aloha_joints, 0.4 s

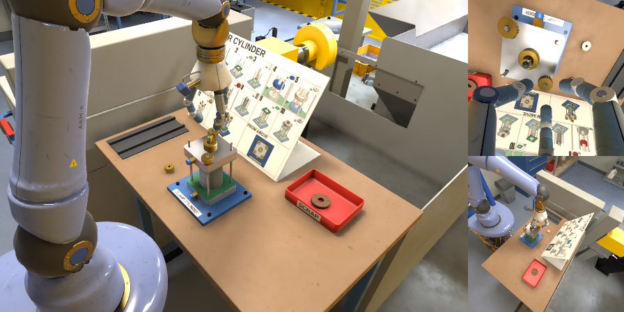R joints -8 12 6 100 -1 68 -55, 470 93 197, 0 0 -100, 36 93 0, 42, tips 0 -29 146, 25 15 146, -25 15 147. Torso joints 503. Base. Camera 1 -407 646, 57 52 -64, 69 -72 3
[-0.134, 0.211, 0.104, 1.742, -0.024, 1.189, -0.952, 0.29, 0.000, -0.029, 0.146, 0.025, 0.015, 0.146, -0.025, 0.015, 0.147, 0.503, 0.000, 0.000, 0.000]

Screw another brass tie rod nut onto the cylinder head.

[-0.195, 0.171, 0.144, 1.739, -0.027, 1.231, -0.873, 0.29, 0.000, -0.028, 0.146, 0.024, 0.015, 0.146, -0.025, 0.014, 0.146, 0.503, 0.000, 0.000, 0.000]
